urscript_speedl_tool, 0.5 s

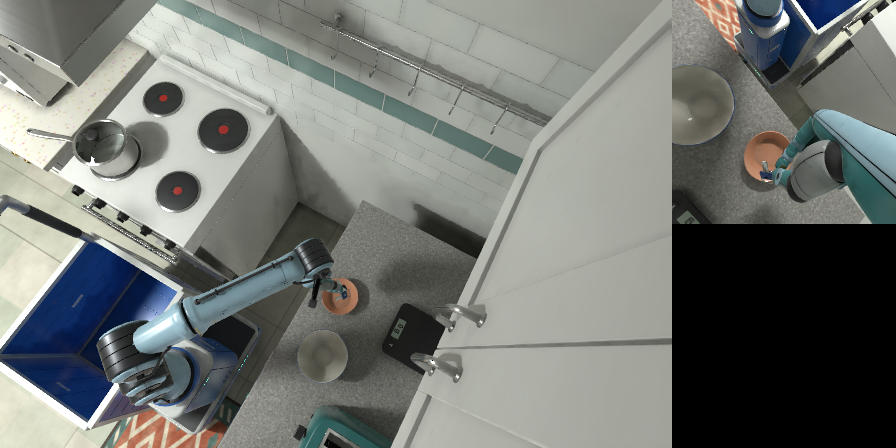R 5 1133 174, 64 75 -16, -73 66 17, 0, tips 19 49 146, 20 63 148, 7 53 75, -12 51 67, -26 50 61. Camera 2174, 0 95 31, 100 0 0

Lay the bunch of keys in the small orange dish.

speedl(in_tool([0.002, 0.020, 0.026, -0.19, -0.03, -0.02]), a=5)
rq_move(255)
set_thumb([0.000, 0.000, 0.000])
set_index([0.000, 0.000, 0.000])
set_middle([0.000, 0.000, 0.000])
set_ring([0.000, 0.000, 0.000])
set_little([0.000, 0.000, 0.000])
